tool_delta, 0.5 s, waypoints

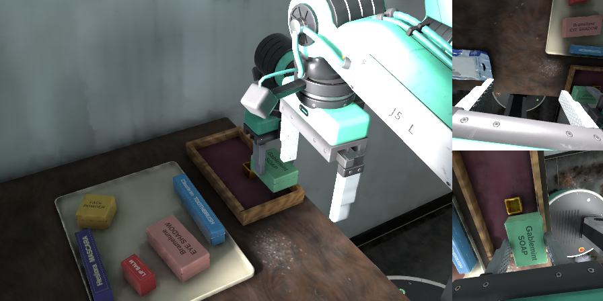R 91 546 686, 0 100 0, 88 0 48, 54. L 108 380 445, 0 100 0, -39 0 92, 110. Camera 620, 0 60 80, 100 0 0

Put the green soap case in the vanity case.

R501500503500500500490 L499500500500500500500
